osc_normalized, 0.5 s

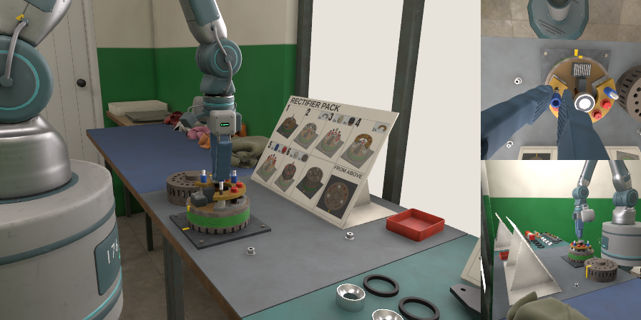R 369 166 141, 0 3 -100, -14 99 3, 14. Camera 328 -632 399, 10 96 -27, 99 -11 0

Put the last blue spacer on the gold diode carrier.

[-0.005, 0.001, -0.036, 0.000, 0.000, 0.000, 0.78]
